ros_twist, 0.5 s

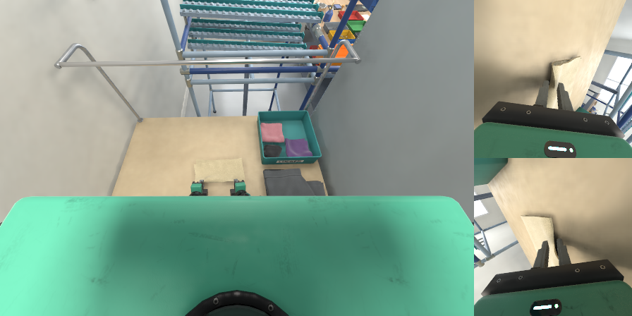R 391 4 28, 73 19 -66, -67 -1 -75, 18. L 386 185 30, 74 2 -67, 67 1 74, 18. Base. Head 0 62. Camera 115 0 832, 47 0 -88, 0 -100 0

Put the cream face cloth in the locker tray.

right_twist: {linear: {x: -0.002, y: 0.000, z: 0.000}, angular: {x: 0.00, y: 0.00, z: 0.00}}
right_gripper: {position: 0.018}
left_twist: {linear: {x: -0.003, y: -0.001, z: 0.000}, angular: {x: 0.00, y: 0.00, z: 0.00}}
left_gripper: {position: 0.018}
cmd_vel: {linear: {x: 0.000, y: 0.000}, angular: {z: 0.000}}
head: {pan: 0.00, tilt: 0.00}
